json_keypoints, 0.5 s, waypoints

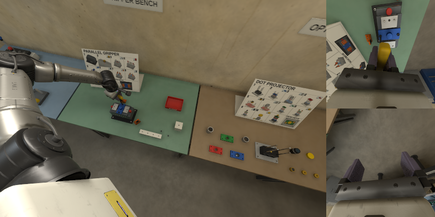R 368 -456 409, 0 0 -100, 0 -100 0, 94. L 310 556 213, 0 0 -100, -97 -24 0, 17. Base. Head 45 64. Camera 204 44 941, 31 31 -90, 71 -71 0
{"right": {"points": [367.6, -455.7, 528.8, 367.6, -398.7, 408.8, 367.6, -512.7, 408.8]}, "left": {"points": [309.6, 555.6, 333.0, 291.8, 551.1, 213.0, 328.1, 559.9, 213.1]}, "base": [0.0, 0.0, 0.000], "head": [0.784, 1.119]}

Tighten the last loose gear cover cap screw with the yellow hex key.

{"right": {"points": [367.6, -455.6, 528.8, 367.6, -398.6, 408.8, 367.7, -512.6, 408.8]}, "left": {"points": [310.2, 556.0, 326.5, 300.3, 546.2, 206.5, 320.7, 566.0, 206.5]}}
